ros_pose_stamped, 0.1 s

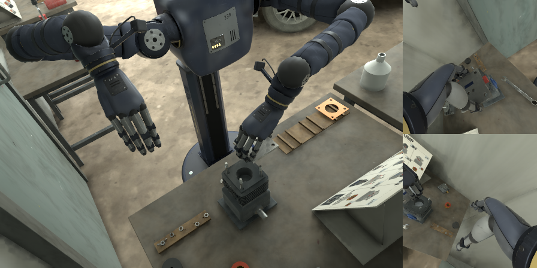R 411 -396 444, 0 0 -100, 100 0 0, 96, tips 15 -12 123, 21 106 124, 4 106 125, -13 107 122, -28 104 102. L 466 -145 247, -1 -1 -100, -1 100 -1, 83, tips 16 3 125, 21 -95 126, 4 -96 125, -13 -95 121, -27 -93 108. Base. Camera 894 -457 894, -63 25 -74, 52 84 -16
right_pose: {position: {x: 0.4114, y: -0.3958, z: 0.4438}, orientation: {x: -0.708, y: -0.707, z: 0.000, w: 0.000}}
right_gripper: {position: 0.0960}
right_thumb: {thumb_x: 0.0149, thumb_y: -0.0119, thumb_z: 0.1231}
right_index: {index_x: 0.0211, index_y: 0.1056, index_z: 0.1242}
right_middle: {middle_x: 0.0039, middle_y: 0.1062, middle_z: 0.1253}
right_ring: {ring_x: -0.0125, ring_y: 0.1067, ring_z: 0.1216}
right_little: {little_x: -0.0282, little_y: 0.1044, little_z: 0.1022}
left_pose: {position: {x: 0.4664, y: -0.1448, z: 0.2465}, orientation: {x: 0.004, y: -1.000, z: 0.007, w: 0.005}}
left_gripper: {position: 0.0831}
left_thumb: {thumb_x: 0.0156, thumb_y: 0.0027, thumb_z: 0.1247}
left_index: {index_x: 0.0210, index_y: -0.0952, index_z: 0.1255}
left_middle: {middle_x: 0.0043, middle_y: -0.0956, middle_z: 0.1254}
left_ring: {ring_x: -0.0126, ring_y: -0.0953, ring_z: 0.1214}
left_little: {little_x: -0.0274, little_y: -0.0929, little_z: 0.1079}
base: {forward: 0.0000, left: 0.0000, turn_left: 0.000}

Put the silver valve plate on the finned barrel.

right_pose: {position: {x: 0.4107, y: -0.3958, z: 0.4446}, orientation: {x: -0.708, y: -0.707, z: 0.000, w: 0.000}}
left_pose: {position: {x: 0.4751, y: -0.1750, z: 0.2481}, orientation: {x: 0.004, y: -1.000, z: 0.008, w: 0.002}}
left_gripper: {position: 0.0685}
left_thumb: {thumb_x: 0.0144, thumb_y: -0.0163, thumb_z: 0.1257}
left_index: {index_x: 0.0208, index_y: -0.0854, index_z: 0.1267}
left_middle: {middle_x: 0.0043, middle_y: -0.0899, middle_z: 0.1254}
left_ring: {ring_x: -0.0126, ring_y: -0.0910, ring_z: 0.1218}
